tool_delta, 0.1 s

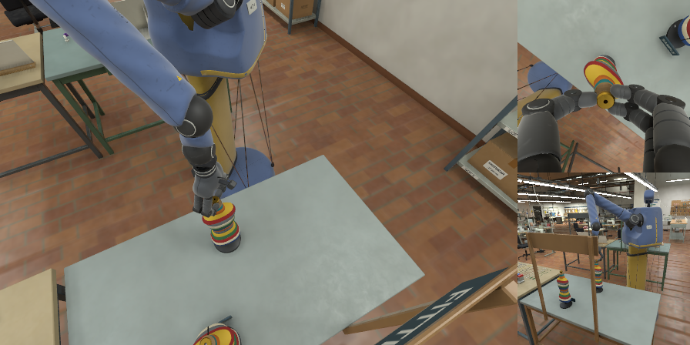R -149 732 398, 0 100 0, -41 0 -91, 15, tips 0 -20 158, 15 19 160, -15 17 159. Base. Camera 1076, -1 82 57, 100 1 0

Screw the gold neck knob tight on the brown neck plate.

R501499499500500537485t500514493i500487494m500488495 B500500500
